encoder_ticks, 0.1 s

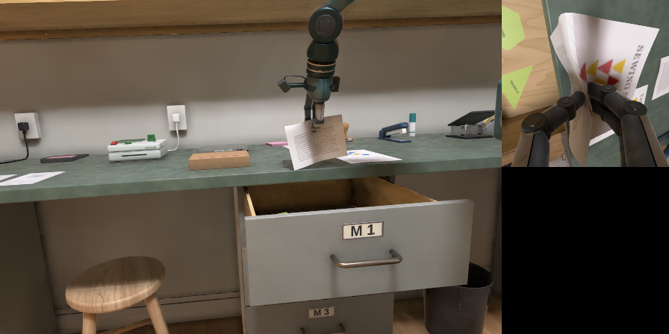R joints -54 17 33 105 -37 26 69, 505 320 289, 43 0 -90, 90 0 43, 0, tips 0 -7 121, 10 6 123, -10 6 123. Torso joints 655. Camera -228 532 336, 98 -8 -18, -9 -99 -5
1433,2237,2427,3242,1633,2338,2828,0,0,-7,121,10,6,123,-10,6,123,655

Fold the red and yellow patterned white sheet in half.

1431,2239,2425,3247,1628,2335,2833,0,0,-3,120,10,3,121,-10,2,121,655
